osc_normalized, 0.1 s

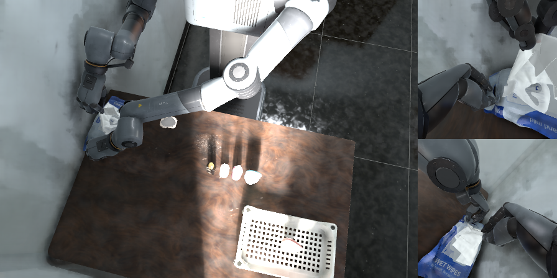R 430 -349 122, 11 -10 -99, 98 -14 12, 0, tips 14 40 124, 24 51 125, 6 48 125, -13 48 121. L 534 -335 20, -7 -18 -98, -49 86 -12, 12, tips 17 -32 124, 25 -61 125, 6 -61 125, -13 -40 67. Camera 762 93 1019, -33 -8 -94, -23 97 0

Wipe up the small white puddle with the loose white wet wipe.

[0.000, 0.000, 0.000, 0.000, 0.000, 0.000, 1.00, 0.000, 0.000, 0.000, 0.000, 0.000, 0.000, 0.000, 0.000, 0.000, 0.000, 0.000, 0.000, 0.000, 0.000, 0.000, 0.000, 0.000, 0.000, 0.73, 0.000, 0.000, 0.000, 0.000, 0.000, 0.000, 0.000, 0.000, 0.000, 0.000, 0.000, 0.000]
